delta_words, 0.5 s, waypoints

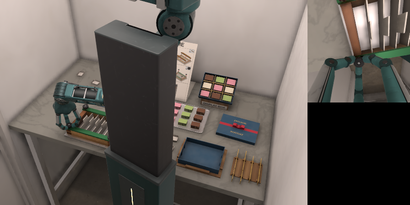R -385 947 1009, 0 100 0, 45 0 -89, 20, tips 0 -18 151, 17 10 151, -15 9 152. Base. Camera 1012, 0 63 78, 100 0 0

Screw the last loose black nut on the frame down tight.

R right 1 up 2 cw 36 open 1t500530481i465480472m537479469 B500500500
